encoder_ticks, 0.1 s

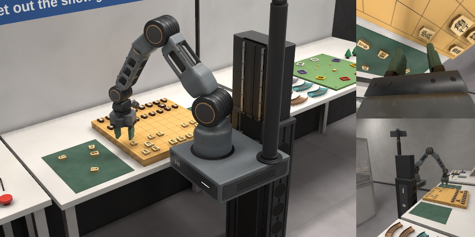R joints 65 32 116 -1 32 73, 229 -367 86, -1 0 -100, -67 74 1, 45. Torso joints 495. Base. Camera 946 1176 968, -48 -76 -44, -84 55 -3
2789,2417,3368,2042,2411,2883,45,495,0,0,2048

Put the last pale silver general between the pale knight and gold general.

2740,2487,3238,2050,2469,2789,45,495,0,0,2048
